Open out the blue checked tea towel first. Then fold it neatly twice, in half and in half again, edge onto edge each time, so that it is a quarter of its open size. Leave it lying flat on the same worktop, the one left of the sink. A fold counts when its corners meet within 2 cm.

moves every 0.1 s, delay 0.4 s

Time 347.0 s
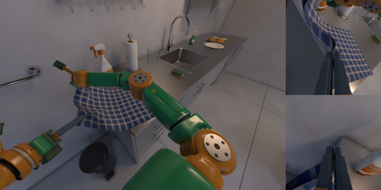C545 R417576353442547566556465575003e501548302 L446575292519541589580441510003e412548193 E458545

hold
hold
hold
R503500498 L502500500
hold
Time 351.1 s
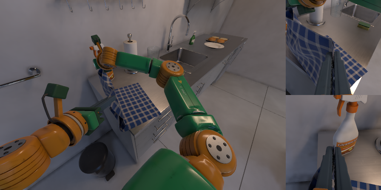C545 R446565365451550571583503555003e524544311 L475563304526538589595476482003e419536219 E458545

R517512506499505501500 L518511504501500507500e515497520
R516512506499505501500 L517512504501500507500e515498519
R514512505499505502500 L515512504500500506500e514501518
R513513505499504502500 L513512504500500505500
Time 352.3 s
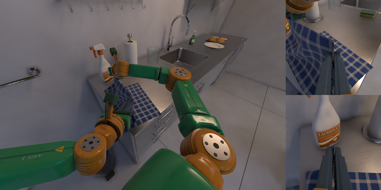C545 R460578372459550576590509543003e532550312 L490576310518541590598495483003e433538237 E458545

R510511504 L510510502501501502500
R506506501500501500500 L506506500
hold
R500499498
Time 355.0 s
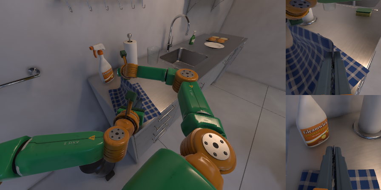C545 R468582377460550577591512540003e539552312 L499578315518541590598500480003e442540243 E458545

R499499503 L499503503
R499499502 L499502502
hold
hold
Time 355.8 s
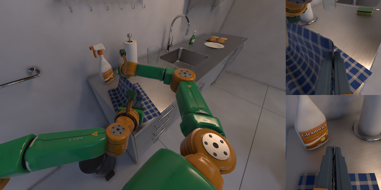C545 R467582380460550577591512540003e537551312 L499580318518541590598500480003e443542244 E458545

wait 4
R501498497 L500499497
R501497496 L501498496
R501497496 L501498495
R502497496 L502499495
L501499497
hold
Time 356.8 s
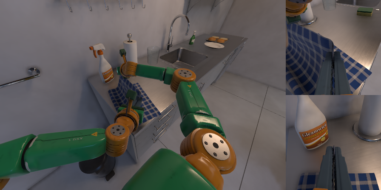C545 R467582379460550577591512540003e537551312 L499580318518541590598500480003e443541244 E458545

hold
hold
hold
hold
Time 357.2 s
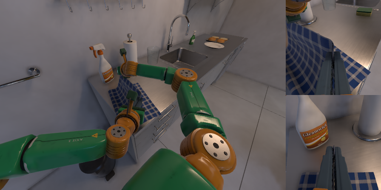C545 R468581379460550577591512540003e538551312 L499579317518541590598500480003e443541244 E458545

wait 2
R500500498 L500500498
R503504500500500501500 L502504499
R506509501500501502500 L505509500500501501500
R508513502499501502500 L508513502500502501500
R509514503498502502500 L509515502501503502500
R510515504498503504500 L508516502501504503500
R511515504498504505500 L509516502501505504500
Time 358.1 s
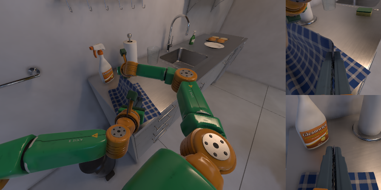C545 R468581379460550577591512539003e538551312 L499580317518541590598500480003e443541244 E458545

R512516504498504506500 L510516503501506505500
R512516504498504507500 L511516503501507505500
R512517504497505508500 L511517503502507506500e506514503
R512516504497505509500 L510517502503507506500e504520503
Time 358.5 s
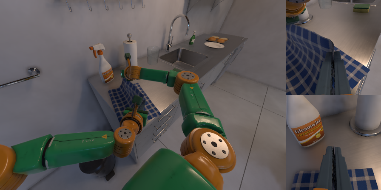C545 R472587381460550577591517537003e540554311 L503586319520540589597503476003e446546246 E458545

R512516504498505509500e504505499 L510516502503507506500e502523501
R512515504498505509500e505508498 L510515502503508505500e503522500
R511514503497505509500 L509514501503507505500e502520499
R510513503497505508500 L508513501503507506500e504520499
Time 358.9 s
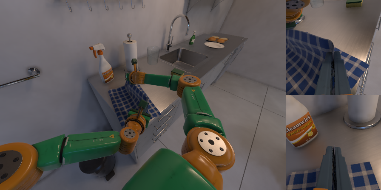C545 R477594383460548578591527531003e544558311 L507593321525541588594511468003e449550248 E458545

R509512503498505508500 L508513500503507506500e504516499
R509511502498504508500 L507512500504506506500e505512499
R508510501498504508500 L506510499503505506500e505511499
R507508501498503506500 L505507499503505505500
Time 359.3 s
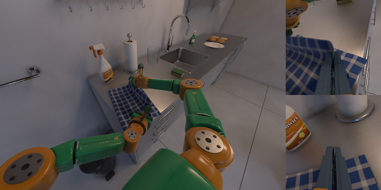C545 R482601386459545579589540523003e546561310 L511600323530539587589520460003e450559248 E458545

R503504500499502503500 L503504498
L501501498
R499499499
hold
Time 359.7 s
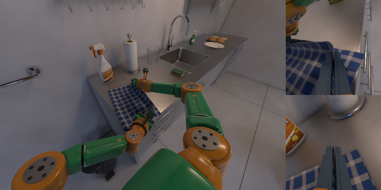C545 R486606387458543580585550517003e548564309 L514605324534538586584529454003e452565247 E458545

hold
hold
R500499498500500501519 L500499498500500500519
hold
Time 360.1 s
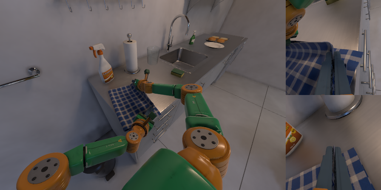C545 R486607388458543580584553515003e548565308 L515606324535537586582532452003e452566247 E458545

hold
hold
R501500499 L500500498
R505499502 L504500494501502500500
R510498504501501500503 L508501491501503500503e499509497
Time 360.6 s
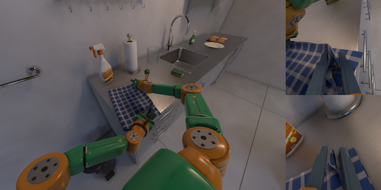C545 R486607388458543580583553515022e548565308 L515606324535537586582531452022e452566247 E458545

R514498505 L511501489501504500500e499513496
R516498506500501500500 L512500487501504499500e500513496
R516497507500501499500 L512500485501504499500e500508497
R517495507500501498500 L513499484500503498500e501504499
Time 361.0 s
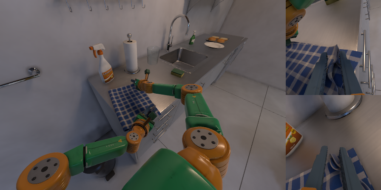C545 R487607388458543580583553515022e548565308 L515606323536537586582532452022e452567247 E458545

R518492507501500495500 L513496483498502497500e501502500
R517489505501499492504 L512493482497501495503e500501500
R514484500502499490500 L507489484496499494500e499499500
R511479494502498489504 L500485487495497493500e495495500
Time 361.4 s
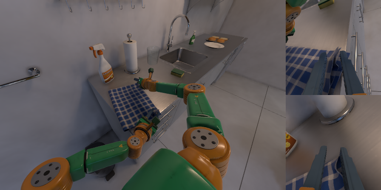C545 R493607391459542581584553514025e550564308 L520607319541536584579532448025e452571246 E458545

R510471489501496487500 L493479487493495493500
R509467486501495486503 L489475486492493494504
R508468486501494486500 L489474486492493495500
R507472488501495488500 L490478488493494496500
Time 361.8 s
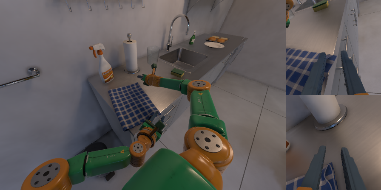C545 R500602394463545581588545516029e553560307 L524604312544536582581525446028e451572245 E458545

R504483492 L494487493496496498500
R501494497500499498500
hold
hold
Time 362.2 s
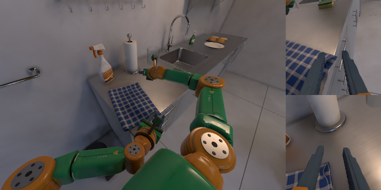C545 R504590389467551579594527522036e559554305 L521595307540542581586512451032e447566246 E458545

R494506485499498496504 L496500492501500498503
R489513471497496492510 L492501485501500497506
R485517462496494489500 L489501481502501496500
R483520459494493488500 L487502480502501496503
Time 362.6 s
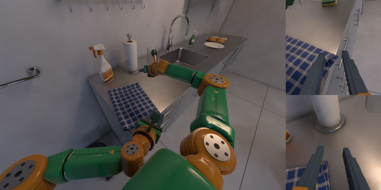C545 R505586388468553578595522524036e560553305 L519591306538544581588508454032e446564246 E458545

R484524461494493489500 L486504481503501496500
R486525465494494490503 L485505483503501496505
R489527469493495492500 L483507483503501496500
R490528471493496493500 L482508482503501495500
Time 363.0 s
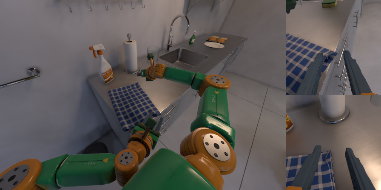C545 R501591379469559575595514528046e560553304 L517592301541541582588506453038e442566244 E458545

R493525477494497495500 L485508484502501496500
R495521483496498496500 L489507487502501498500
R498516491 L493505492501501499500
R499512496 L496503495500500500503
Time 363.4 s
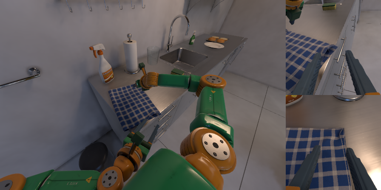C545 R496601365472569567593503535049e558554306 L510594294544535583588502452046e434571237 E458545

R500508498 L498502497500500500500
R500506498 L498501498
R499503498
hold
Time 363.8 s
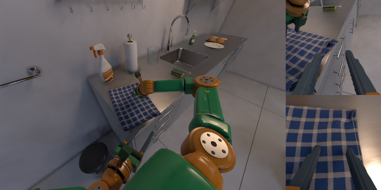C545 R494609358475574562593499538049e556555307 L506596290547531583587500451046e428575230 E458545

hold
hold
hold
hold
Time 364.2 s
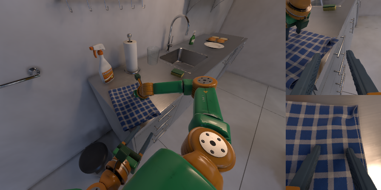C545 R493613358475574562592499538049e555556308 L505597289547531583587500451049e427575228 E458545

R500502499
hold
R500502498
L500500499
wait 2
R501502503
R503502508499499501500
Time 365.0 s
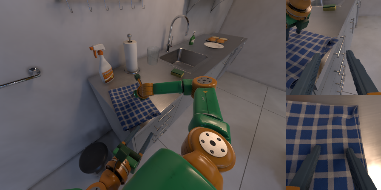C545 R493613358475574563592499538049e555556308 L505597289547531583587500451049e427575229 E458545

R505502513
R507502516499499500500
R507502517
R507502517500499500500
R507502516
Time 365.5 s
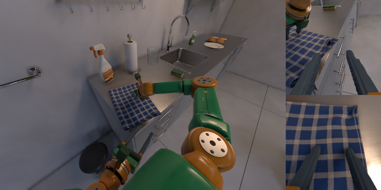C545 R494613360474574562592499539049e555556308 L505597289547531583587500451049e427575229 E458545

R507502515500499500500
R506502513
R505502511
R504502507
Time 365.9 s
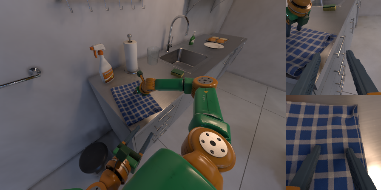C545 R496613367473574561592500540049e555556308 L505597289547531583587500451049e427575229 E458545

R502502503
hold
hold
R503491495499500500493
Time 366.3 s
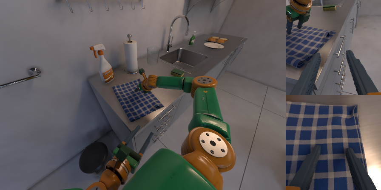C545 R498613372473574561591499541049e555556308 L505597289547531583587500451049e427575229 E458545

R506481490
R508478484499500500493
R510482476498501499500
R513488464496504498493
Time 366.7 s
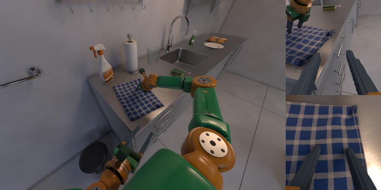C545 R499613372473574561591499541047e555556308 L505597289547531583587500451049e427575229 E458545

R515494453493508497500
R516498446491510496493
R517500447491510496500
R517502458492508497493
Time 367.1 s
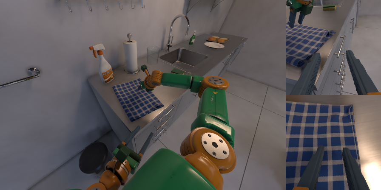C545 R502605364474576559592500540028e560554304 L505597289547531583587500451049e427575228 E458545

R516504470493506498500
R514510479494504498495
R512514484496503498500
R509515487497502499497
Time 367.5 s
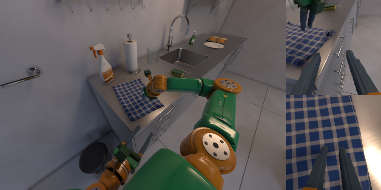C545 R509604344484583554596500528014e566554301 L505597289547531583587500451049e427575229 E458545

R508513489
R507508492498501500500
R508504494499502499500
R508501498
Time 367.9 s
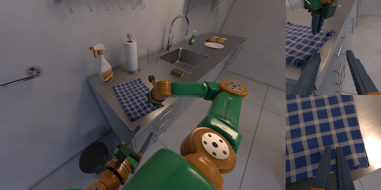C545 R514609336489586549597500523001e570554298 L505597289547531583587500451049e427575229 E458545

R510500501500501500500
R512500504e509503489
R513500505501501500500e508503489
R513500506e507502490
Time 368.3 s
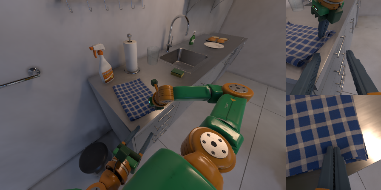C545 R517612333490587548598499521000e572554296 L505597289547531583587500451049e427575229 E458545

R513499506501502500500e506502490
R512499505
R512499503501501500500
R512500503501501499500
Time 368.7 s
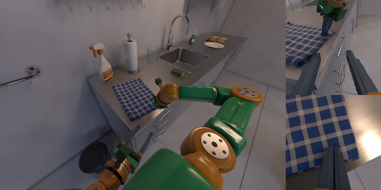C545 R522611335490587548598500520000e575554292 L505596289547531583587500451049e427575229 E458545

R512500503501502499500
R512499502501502500500
R512499502501502500500
R512499502501502500500
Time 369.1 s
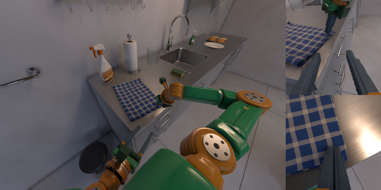C545 R527612337491587549598500518000e578556288 L504597289547531583587500451049e427575229 E458545

R511500503501502500500
R511500503
R511499503500502500500
R511499503
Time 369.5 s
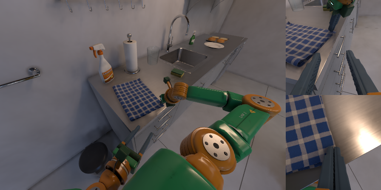C545 R532612339492586550599500516000e580556284 L504597289547531583587500451049e427575229 E458545

R511498504501501499500
R511490505502500499500
R511482506
R510478506501500500500
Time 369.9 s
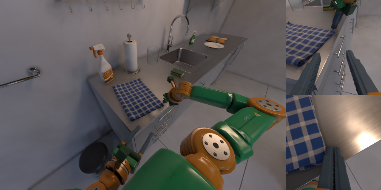C545 R537612341493586550599501513000e582556281 L504597289547531583587500451049e427575229 E458545

R508478506502500500500e501504497
R505486503
hold
hold
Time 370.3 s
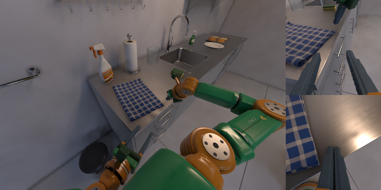C545 R542607343493585552599500513000e583555279 L504597289547531583587500451049e427575229 E458545

hold
R484497506502499500500
R468494515505498501500
R456493521507497501500
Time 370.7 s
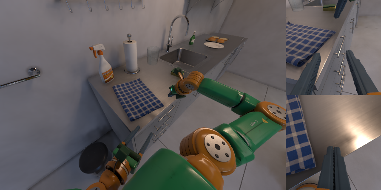C545 R543603345493585553599500513000e583557278 L504597289547531583587500451049e426575228 E458545

R450492523508497502500
R447492525508497502500
R446492526509496503500
R449493528510496503500
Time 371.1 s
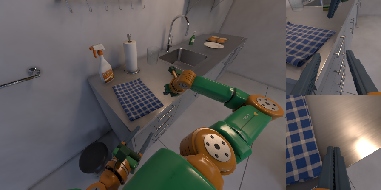C545 R535601349492582556599500515000e580556284 L504597289547531583587500451049e426575229 E458545

R452495529510496503500
R455500532510496503500
R457505534511496504500e464503519
R459510535511496504500e463505514
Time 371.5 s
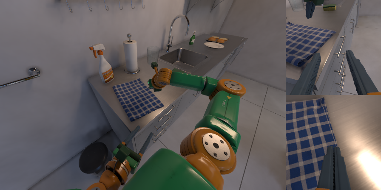C545 R517599359489577563598499519000e568553299 L504597289547531583587500451049e427575228 E458545

R463513532511497504500
R471515525509498503500
R480514518506498502500
R490514513504498502500
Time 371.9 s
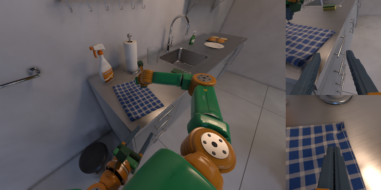C545 R496600375483566573597499524000e553554308 L505597289547531583587500451049e427575228 E458545

R497514510
R502511508502500501500
R505507508
R506503507
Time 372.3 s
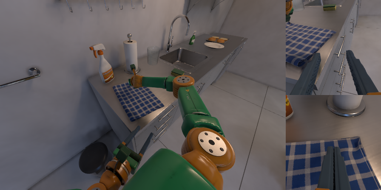C545 R485606386479558579596499527000e540558312 L505597289547531583587500451049e427575228 E458545

R507500506501500500500
R509500506502501501500
R510500506
R509499507501502500500
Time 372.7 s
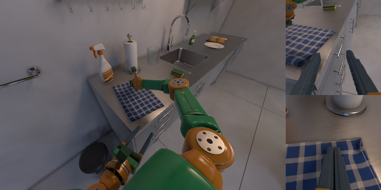C545 R486611391478556580596500527000e536561312 L505597289547531583587500451049e427575228 E458545

R509499507501502500500
R509499507
R510499507502501500500
R510499507
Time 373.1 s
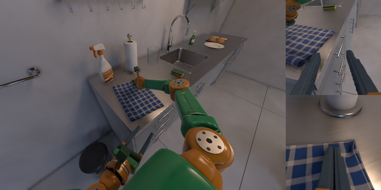C545 R490611394478555581597500526000e537562311 L505597289547531583587500451049e427575228 E458545

R510499507502501500500
R510499507
R510499507502502501500
R510499507
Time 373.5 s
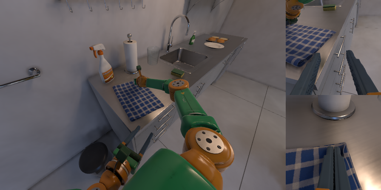C545 R494611398480553582597500524000e537562311 L505597289547531583587500451049e427575228 E458545

R510499507
R509499506501500500500
R508498504502500500507
R507496501501501500500
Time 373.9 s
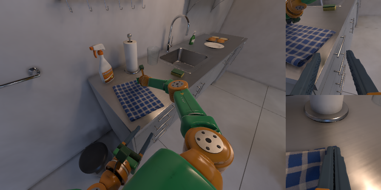C545 R498611401481551584597500522000e536563311 L505597289547531583587500451049e427575228 E458545

R508492498499501499518
R511483493498500499500
R515476488497500499516
R517472484496500499500
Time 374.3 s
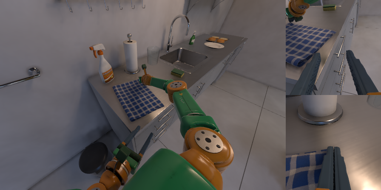C545 R502611404481550584597500522005e535564311 L505597289547531583587500451049e427575228 E458545

R518471480496500499517
R520469474495499498500
R523468468494498498513
R523470465493497498500
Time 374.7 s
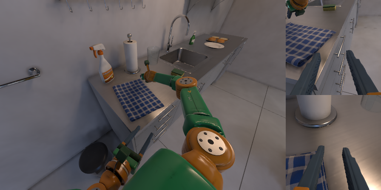C545 R507604402482554582598500522034e542559311 L505597289547531583587500451049e427575228 E458545

R520475468494497498500
R512485480496498499500
hold
hold
